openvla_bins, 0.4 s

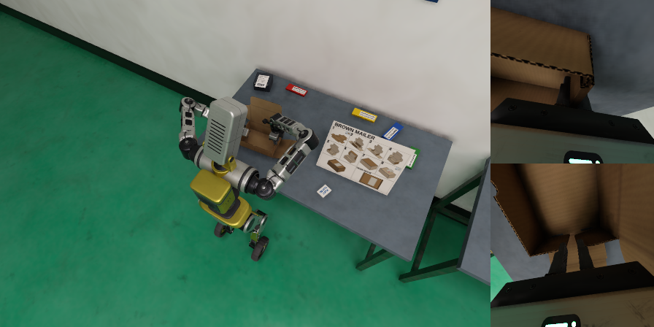R 191 -138 1637, 9 48 87, 45 -80 39, 20. L -3 -193 1746, 28 11 96, -89 -36 30, 9. Base. Camera 1459, -9 -48 -87

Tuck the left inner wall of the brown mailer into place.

131 120 81 133 114 94 107 129 132 136 128 128 128 18 128 128 128
